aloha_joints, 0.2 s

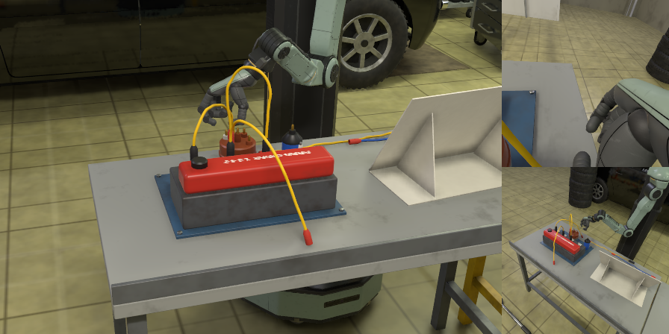R joints 52 6 119 -28 -94 72, 335 -454 90, 32 -19 -93, -58 -81 -4, 18, tips 22 30 129, 23 82 131, 8 52 89, -13 49 79. Torso joints 605. Base. Camera 1935 -1005 843, -83 33 -46, 36 93 2
[0.900, 0.102, 2.071, -0.492, -1.635, 1.261, 0.15, 0.022, 0.030, 0.129, 0.023, 0.082, 0.131, 0.008, 0.052, 0.089, -0.013, 0.049, 0.079, 0.605, 0.000, 0.000, 0.000]

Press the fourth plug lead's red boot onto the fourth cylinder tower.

[0.784, 0.099, 2.032, -0.621, -1.751, 1.388, 0.15, 0.022, 0.030, 0.129, 0.022, 0.082, 0.131, 0.008, 0.052, 0.089, -0.013, 0.049, 0.079, 0.605, 0.000, 0.000, 0.001]
